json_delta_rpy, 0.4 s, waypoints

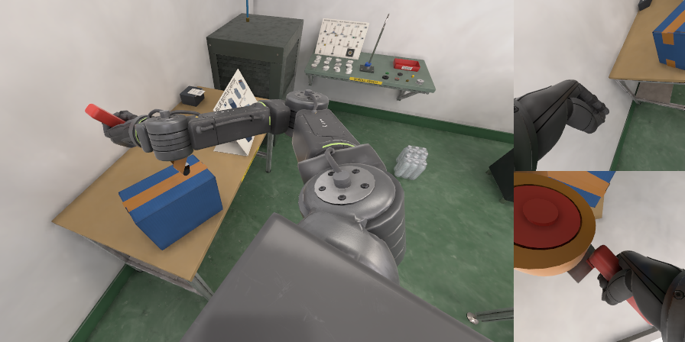R 575 -220 507, 90 -42 14, 41 67 -62, 0, tips -1 42 92, 17 32 73, 5 29 66, -7 23 67, -17 28 73. L 519 299 402, 0 0 -100, -94 34 0, 0, tips 12 -38 100, 20 -43 106, 3 -40 104, -10 -42 102, -24 -43 92. Base. Head -55 50. Camera 97 -61 791, 37 -53 -77, -82 -57 0

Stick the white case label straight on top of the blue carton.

{"right": {"position": {"x": -0.1, "y": -1.0, "z": 0.3}, "rotation": {"roll": -0.2, "pitch": 0.4, "yaw": 0.0}, "thumb": {"thumb_x": 5.8, "thumb_y": 24.5, "thumb_z": -15.4}, "index": {"index_x": -1.7, "index_y": -6.5, "index_z": -9.2}, "middle": {"middle_x": -0.5, "middle_y": -3.9, "middle_z": -2.6}, "ring": {"ring_x": 0.9, "ring_y": -1.7, "ring_z": -3.2}, "little": {"little_x": 3.6, "little_y": -4.0, "little_z": -6.5}}, "left": {"position": {"x": -0.1, "y": -0.9, "z": 0.3}, "rotation": {"roll": 0.1, "pitch": 0.0, "yaw": 0.0}, "thumb": {"thumb_x": -2.2, "thumb_y": 2.9, "thumb_z": 1.0}, "index": {"index_x": 0.1, "index_y": 1.0, "index_z": 0.0}, "middle": {"middle_x": -0.2, "middle_y": -1.6, "middle_z": 1.3}, "little": {"little_x": 0.1, "little_y": 0.0, "little_z": 0.0}}, "base": {"forward": -9.0, "left": -105.4, "turn_left": 10.8}}
